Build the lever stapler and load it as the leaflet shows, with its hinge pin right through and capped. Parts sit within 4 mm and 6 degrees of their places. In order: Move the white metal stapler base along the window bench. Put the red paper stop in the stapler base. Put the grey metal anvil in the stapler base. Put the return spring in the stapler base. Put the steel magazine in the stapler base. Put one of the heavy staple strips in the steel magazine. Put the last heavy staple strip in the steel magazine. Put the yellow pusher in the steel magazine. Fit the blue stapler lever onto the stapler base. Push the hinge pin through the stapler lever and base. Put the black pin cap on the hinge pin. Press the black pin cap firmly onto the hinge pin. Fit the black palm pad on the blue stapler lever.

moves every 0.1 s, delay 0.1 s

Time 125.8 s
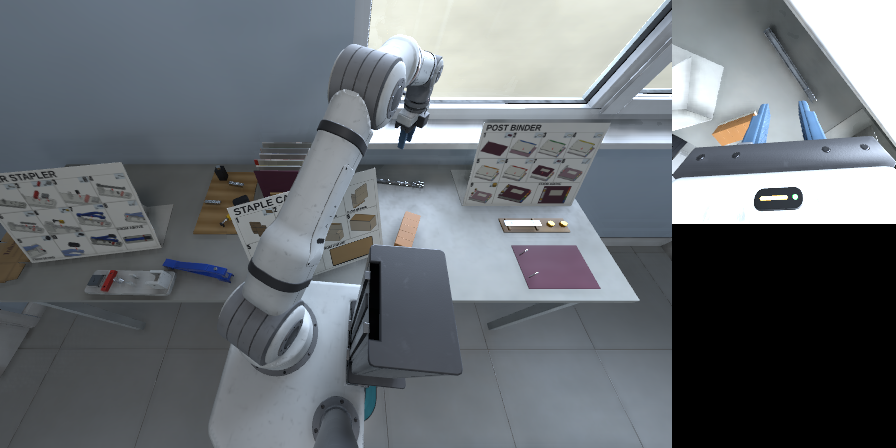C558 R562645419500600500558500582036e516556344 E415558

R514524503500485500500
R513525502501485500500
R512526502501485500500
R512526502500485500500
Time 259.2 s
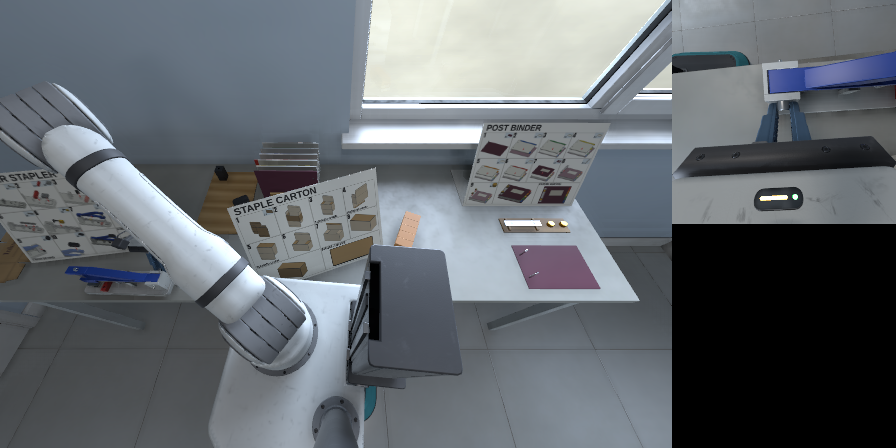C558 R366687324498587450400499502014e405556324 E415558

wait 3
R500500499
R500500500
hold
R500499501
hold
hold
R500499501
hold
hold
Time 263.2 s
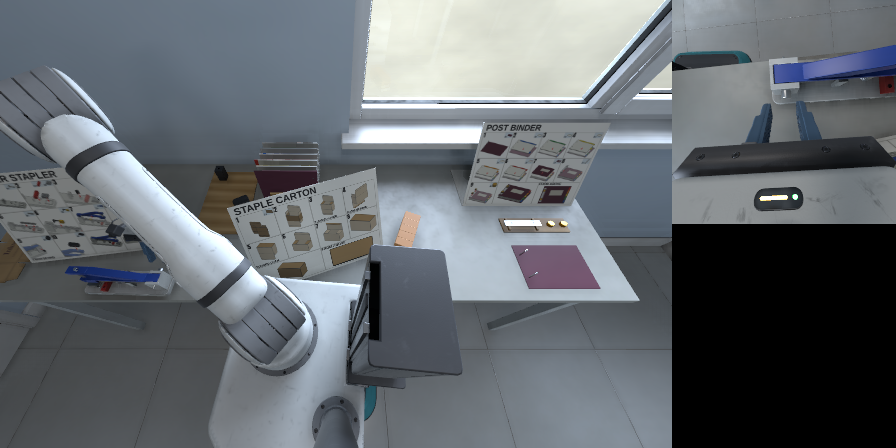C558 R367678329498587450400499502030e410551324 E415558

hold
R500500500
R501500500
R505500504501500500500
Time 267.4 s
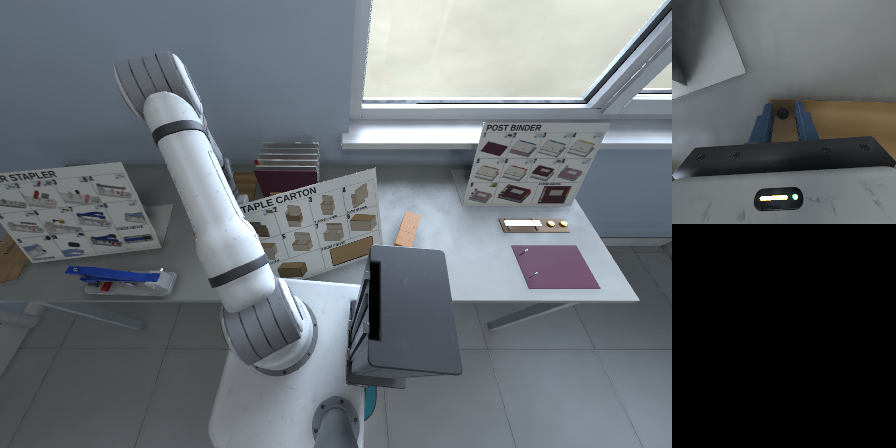C558 R416695366503594466401500490021e433557348 E415558

R500500500500500500492
hold
R500500500500500500494
hold
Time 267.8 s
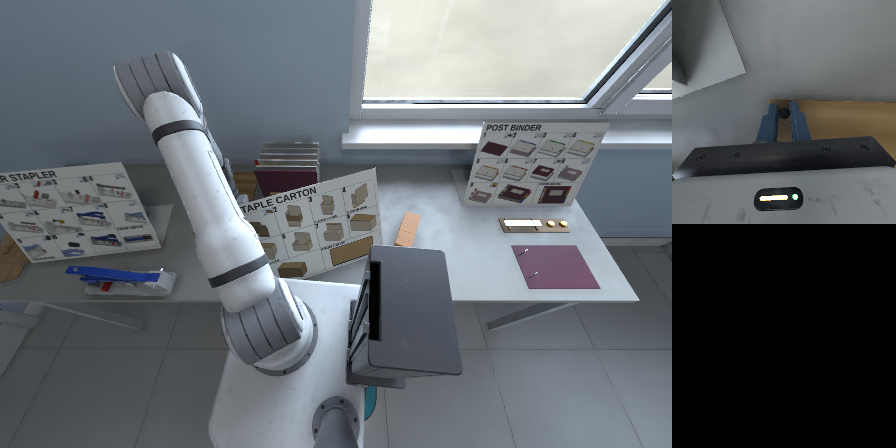C558 R416695366503594466401500490014e433557348 E415558

R500500500500500500494
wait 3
R500498500
R500496500
R499490498
R497484494
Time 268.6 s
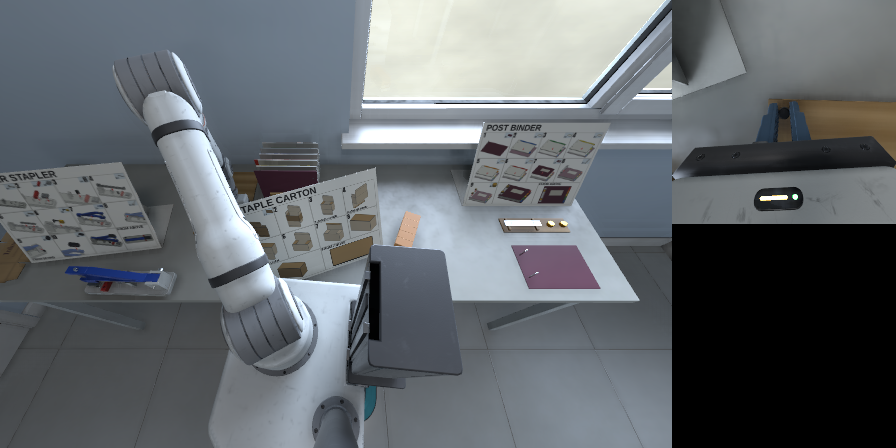C558 R415694366503594466401500490014e433555347 E415558

R492478490502500500500
R486476487504501500500
R480479483507501501500
R476485479510502501500
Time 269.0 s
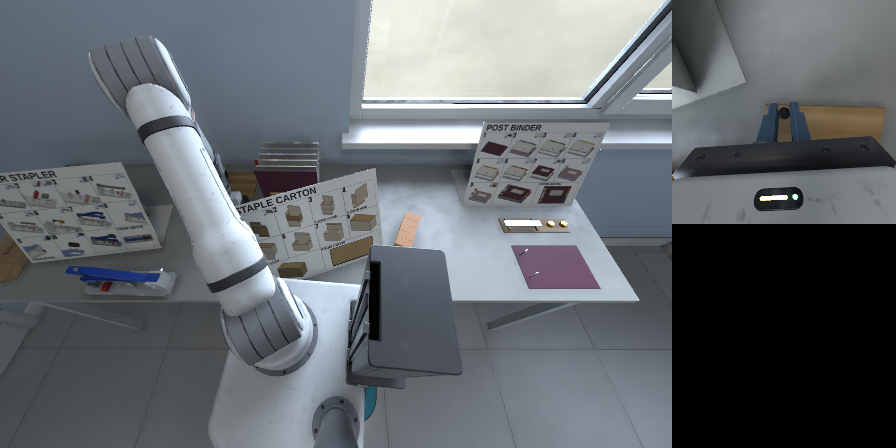C558 R411685362503595470400500491014e432546338 E415558

R475488478512503501500
R475489480514503501500
R474490481514503501500
R473491480514503501500
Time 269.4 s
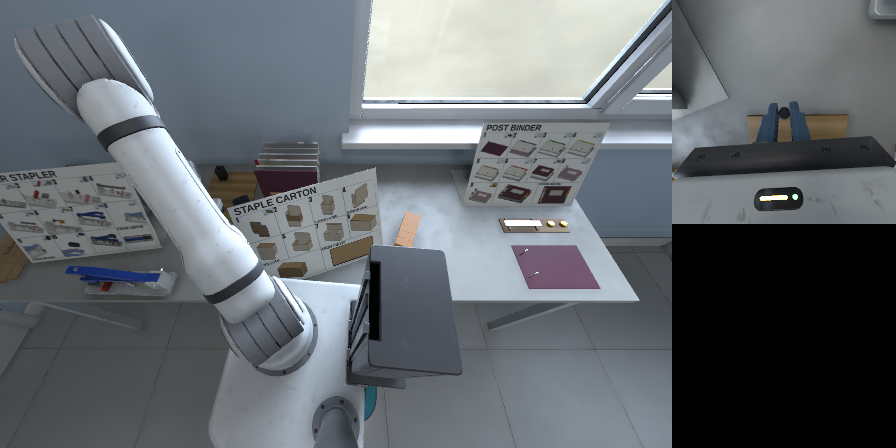C558 R400679353501599489400500495014e426538324 E415558

R474491481514502501500
R477490482515502501500
R482492482514502501500
R486495482513502501500
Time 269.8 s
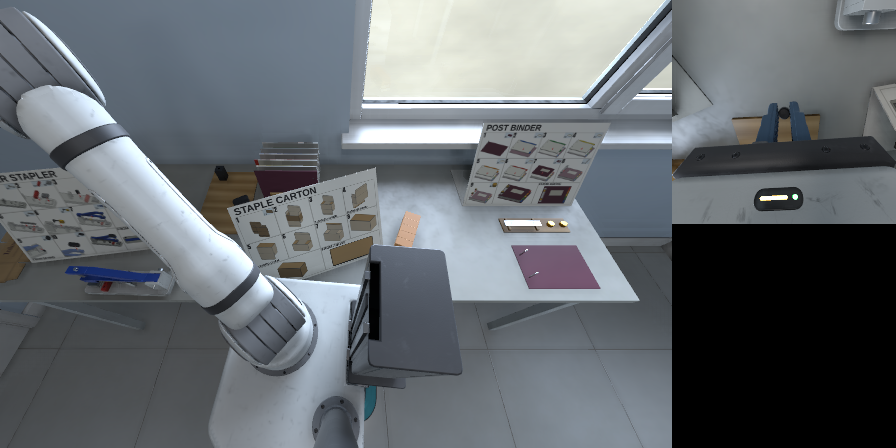C558 R389675344500599513400500498014e421533311 E415558

R489498482513502500500
R489498483513501500500
R489499482514501500500
R488499481515501500500
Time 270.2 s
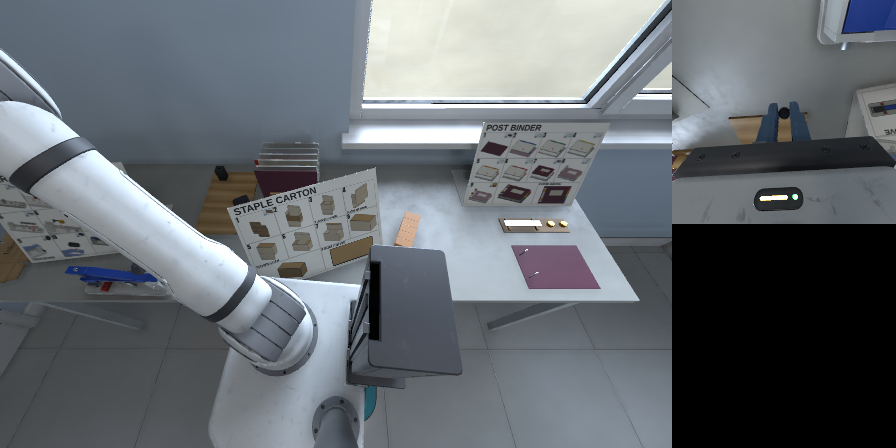C558 R384674337500596530400500499014e416533301 E415558

R488499479515501500500
R488498479515502500500
R489498480515502501500
R488498480515501501500
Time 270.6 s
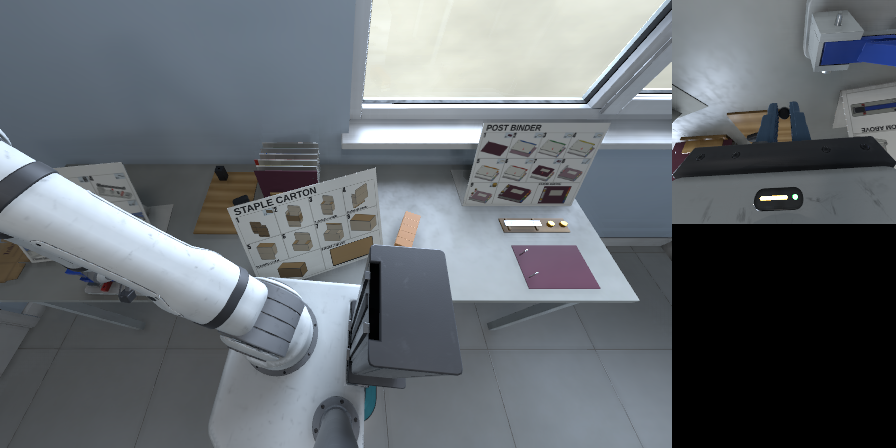C558 R379674328501586550400500501014e408536289 E415558

R489499479514501500500
R489500479514501500500
R489502479515500500500
R490505479515500499500
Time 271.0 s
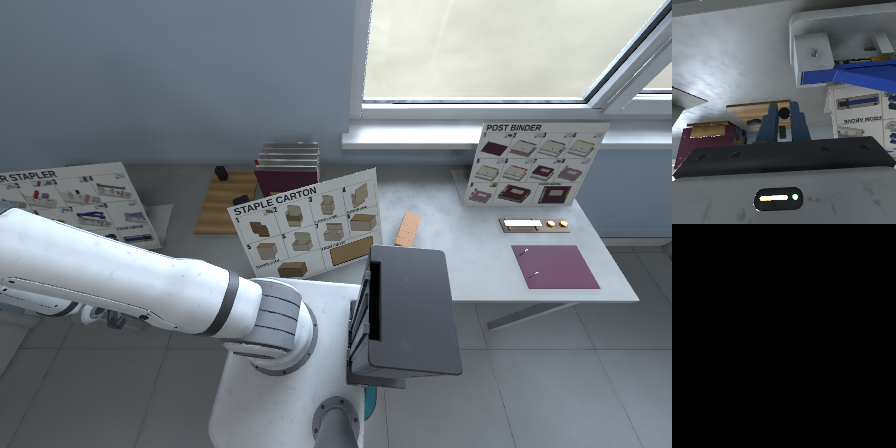C558 R374674318501572570400499502014e399542276 E415558

R489508480515501499500
R489510481515501500500
R489511481514500500500
R490511481514500500500
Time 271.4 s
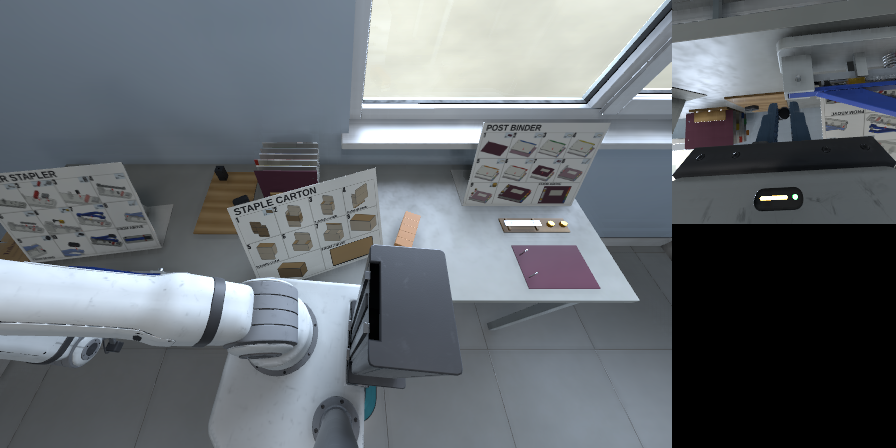C558 R369678309502555584400499503014e389555263 E415558

R491511484513500499500
R492512489512500499500
R494512495509500500500
R497512500507500500500
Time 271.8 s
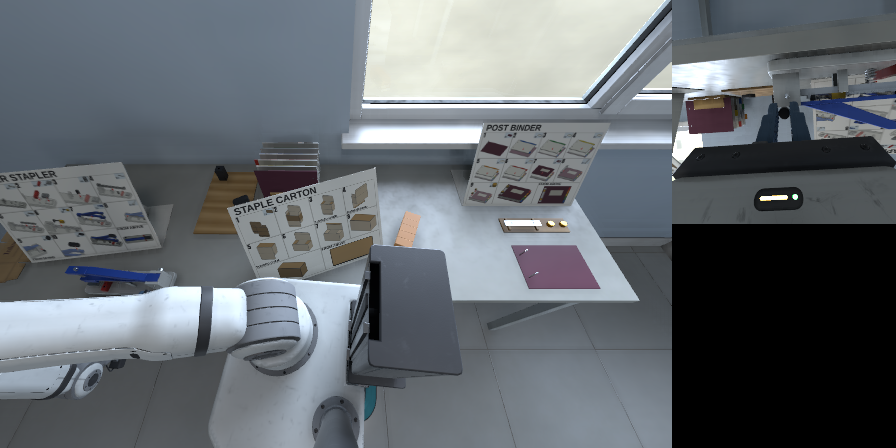C558 R366682304503540591400500503014e383569254 E415558

R498510502505499500500
R499507502503499500500
hold
hold
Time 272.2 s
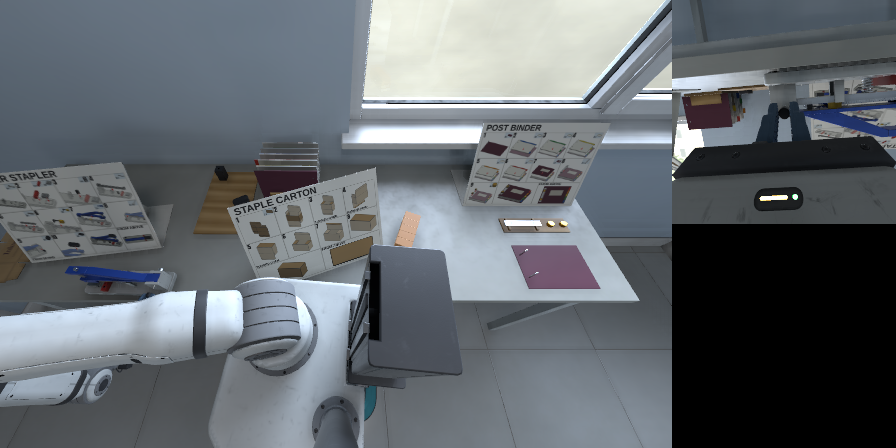C558 R365686305502534594400500503014e380574253 E415558

R500500500
R500500501
R500501502
R501501504
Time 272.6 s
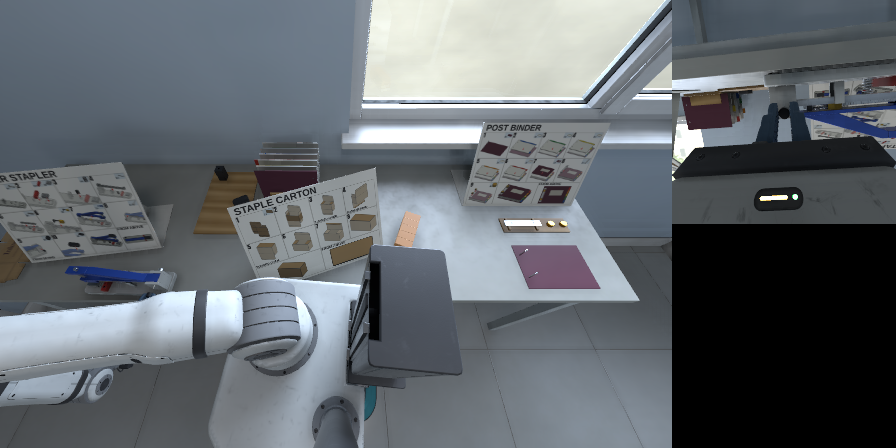C558 R365686305502534594400500503014e380574254 E415558

R501501504
R500500504
R500500503
R500500503
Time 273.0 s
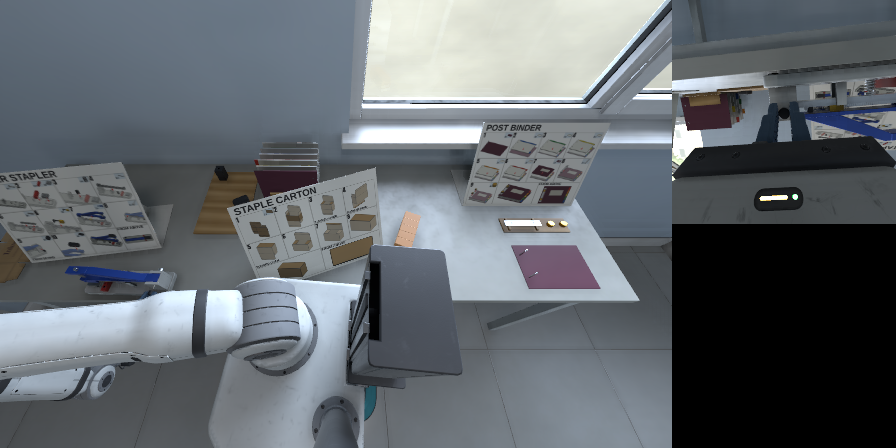C558 R365686307502534594400500503014e380574255 E415558

hold
hold
hold
R501500500
R502500501
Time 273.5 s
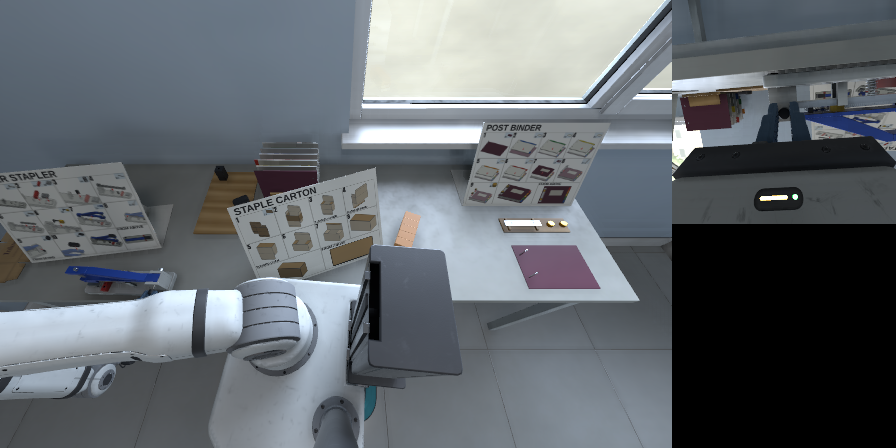C558 R365687307502534594400500503014e380575255 E415558

hold
hold
R500499501
hold
R500500500
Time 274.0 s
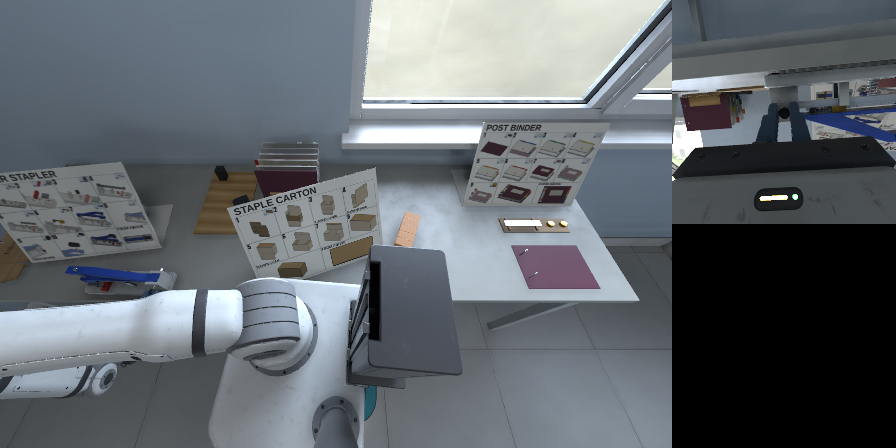C558 R365686308502534594400500503014e380574256 E415558

hold
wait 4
R500500501
hold
R500500501
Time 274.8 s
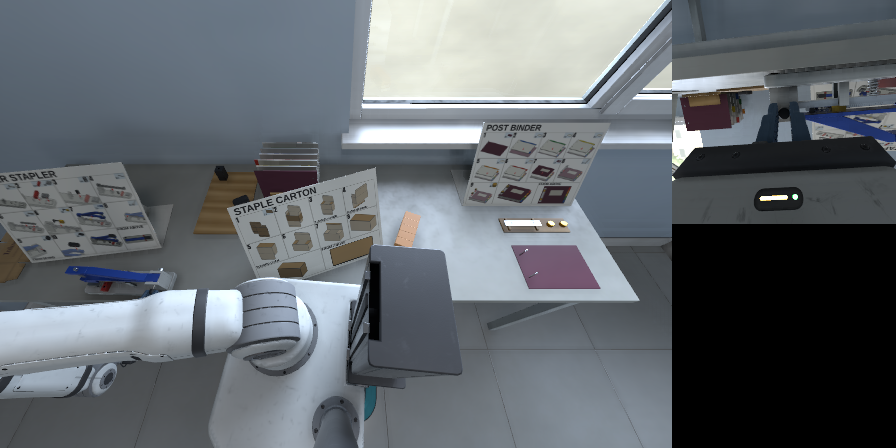C558 R365687308502534594400500503014e380575256 E415558

R500499501
R500499502
hold
hold
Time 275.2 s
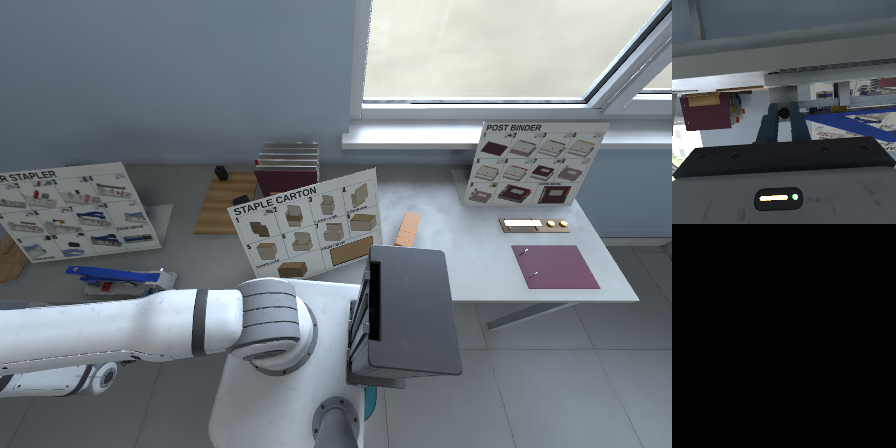C558 R365686308502534594400500503014e380574256 E415558

hold
R501500501
R501501501
R500501501
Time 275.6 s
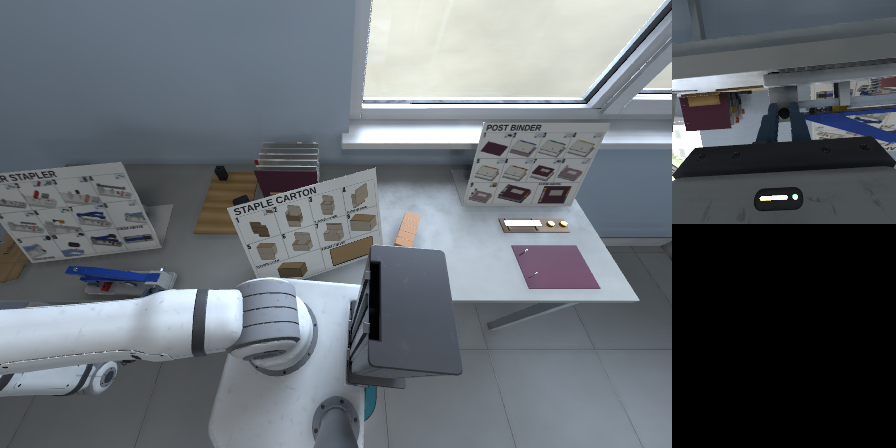C558 R365686309502534594400500503014e380575256 E415558

R500500501
R500499502
hold
R500500501
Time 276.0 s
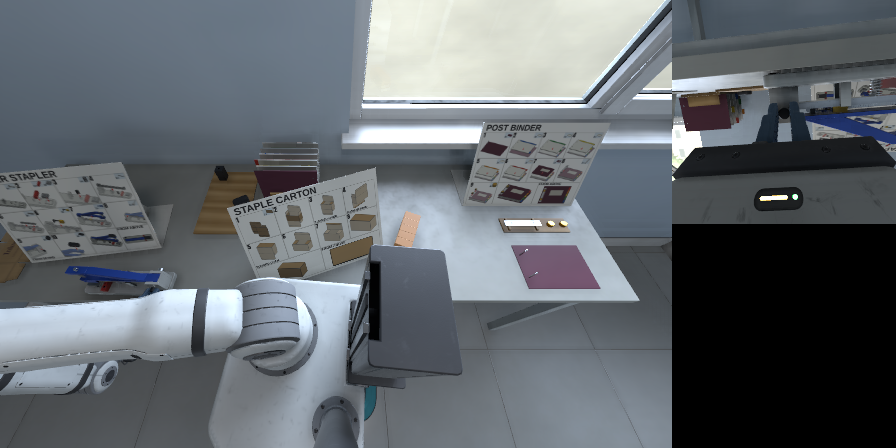C558 R365687309502534594400500503014e380574257 E415558

R501500501
hold
R500500501
hold
hold
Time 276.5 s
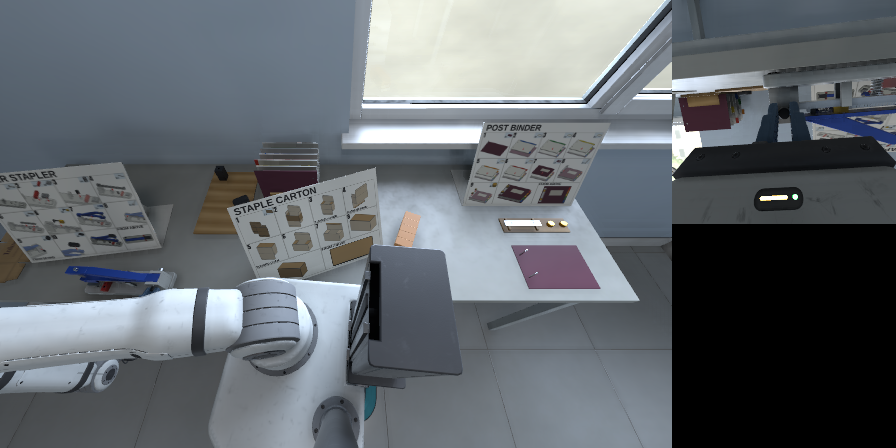C558 R365687310502534594400500503014e379575257 E415558

hold
hold
hold
R500500500
hold
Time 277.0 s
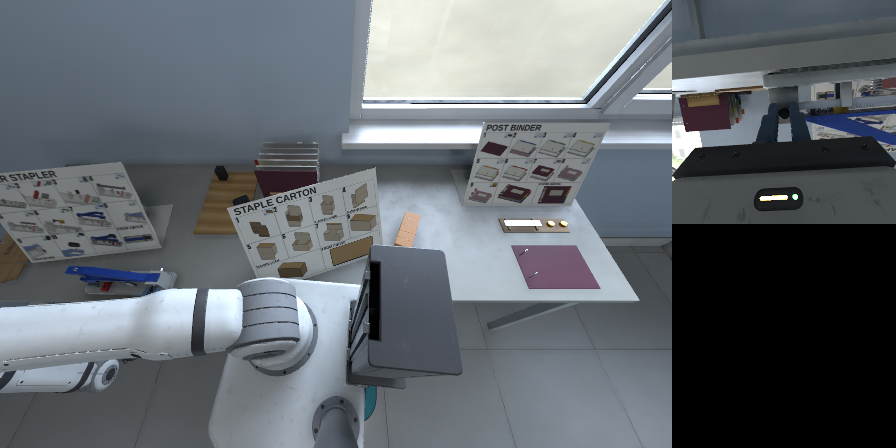C558 R365687310502534594400500503014e379575257 E415558

R499500501
hold
R500500501
hold
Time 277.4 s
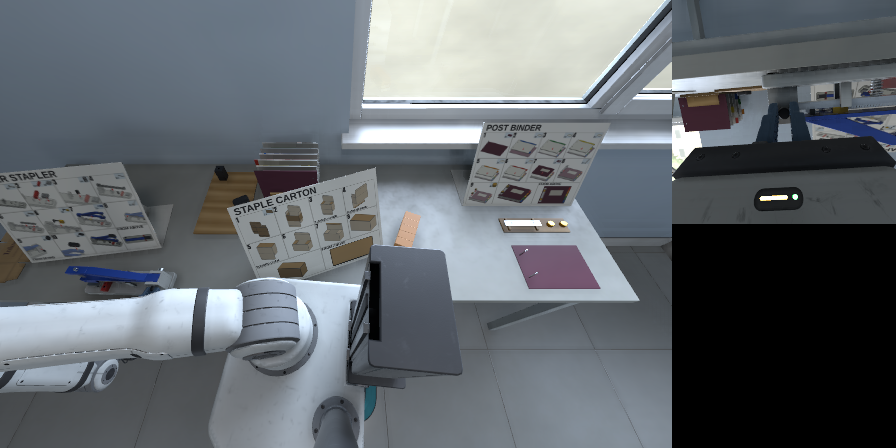C558 R365687310502534594400500503014e379575257 E415558

hold
R500499500
R501499500
R501499501
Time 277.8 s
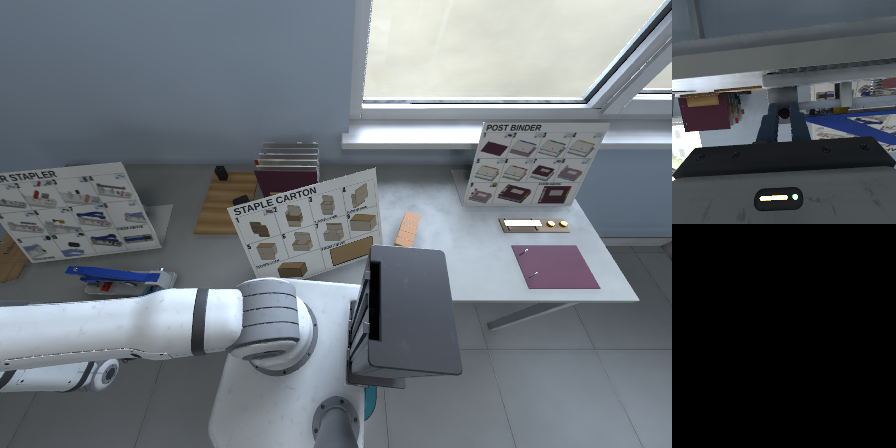C558 R365687310502534594400500503014e379574257 E415558

hold
R501500501
hold
hold
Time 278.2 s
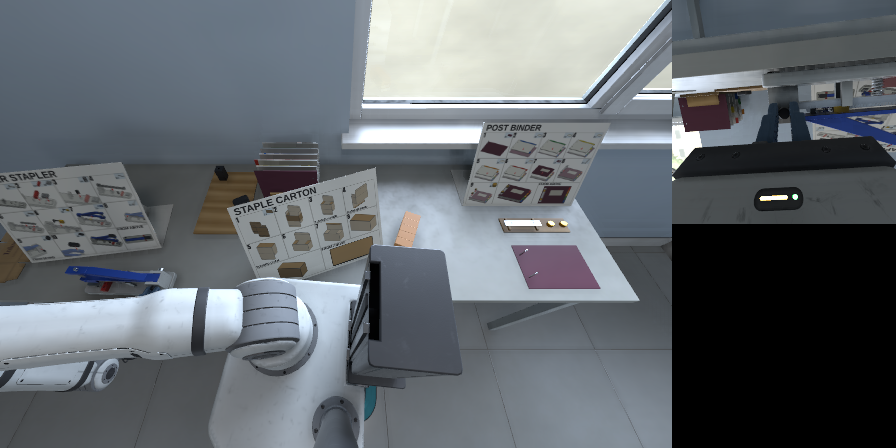C558 R366686310502534594400500503014e379574258 E415558

R500500501
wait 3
R500500500
hold
hold
R500499499
hold
R500499498
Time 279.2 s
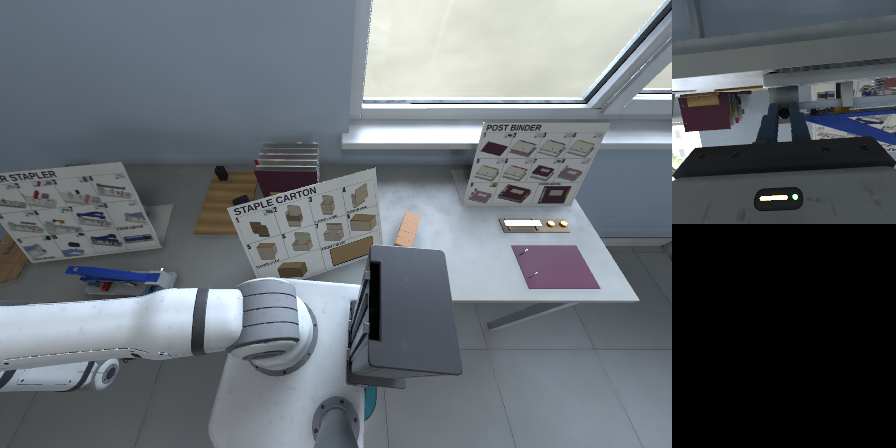C558 R365686310502534594400500503014e380574257 E415558

hold
R500500499
hold
hold
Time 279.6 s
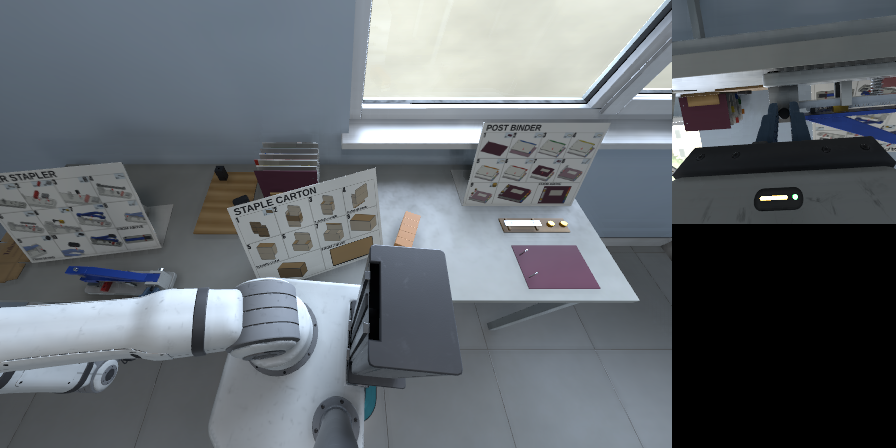C558 R365686309502534594400500503014e380574257 E415558

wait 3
R500500501
R500500502
R500501502
R500501502
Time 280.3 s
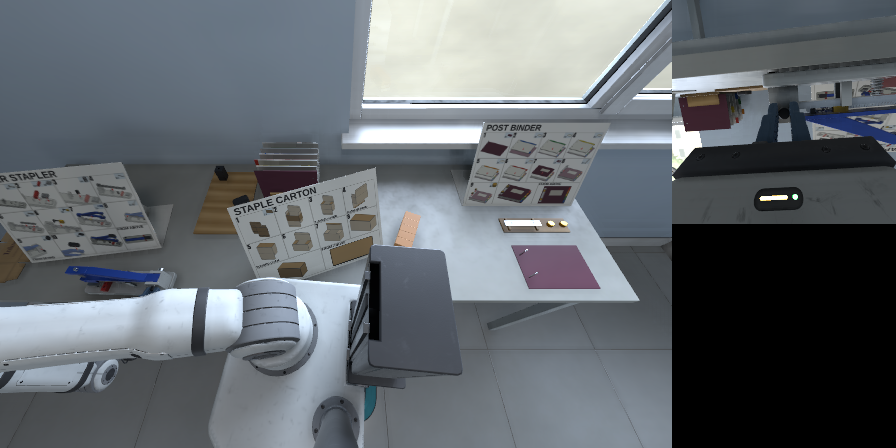C558 R365687310502534594400500503014e379575257 E415558

R500500502
hold
hold
R500500502501500500518
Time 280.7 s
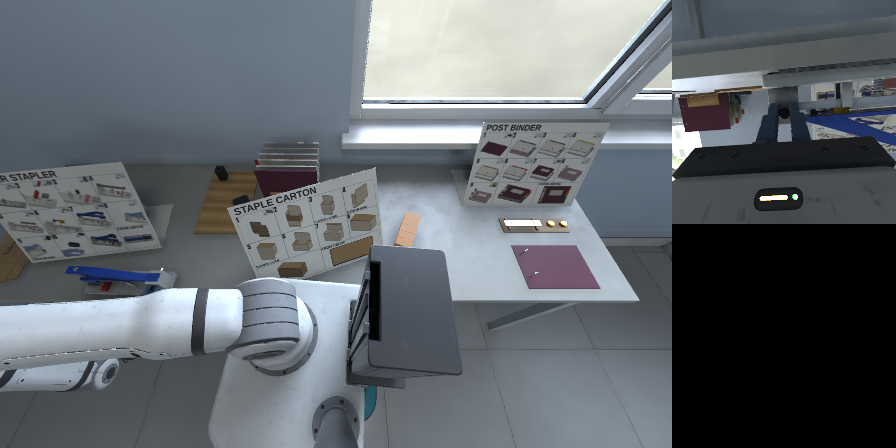C558 R365687310502535594400500503014e379575258 E415558

hold
R500500501500500500500
hold
hold
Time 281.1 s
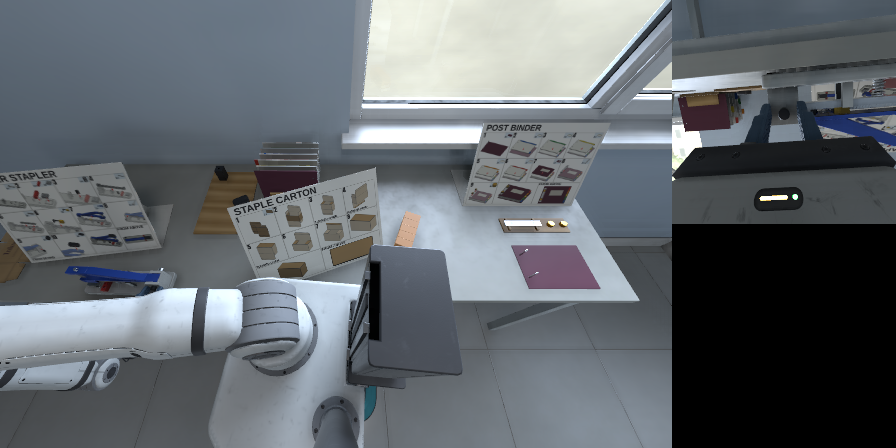C558 R365687311503534594400500503032e379575258 E415558

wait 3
R501498499
R501496497500501500504
R500493494499501500500
R500491493497502501500
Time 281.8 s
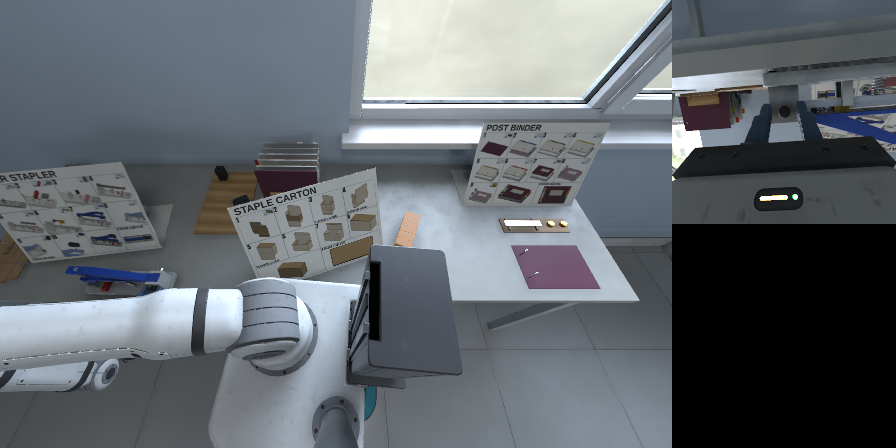C558 R365685309503535594400500504036e380573257 E415558

R502490496495506501500
R504490499492509502505
R503491502490511502500
R503490503489513502505
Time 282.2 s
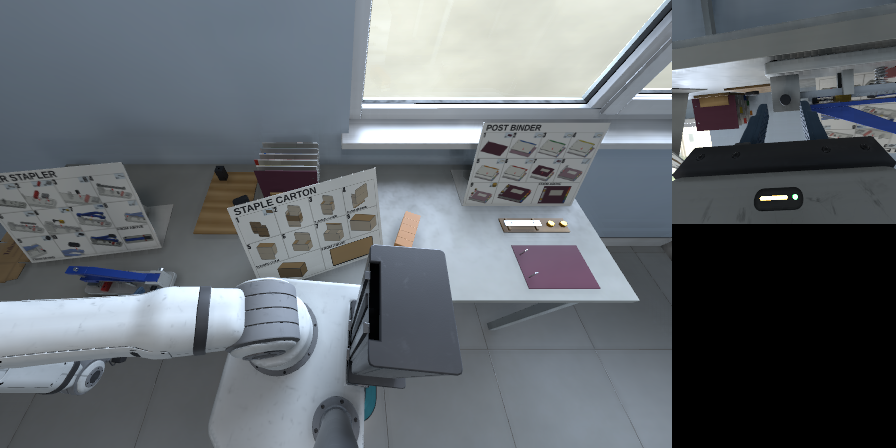C558 R367681308513545589401498515041e383565260 E415558

R503490503489513503500
R503491502488513503504
R503492502489513503500
R502493503489513503504
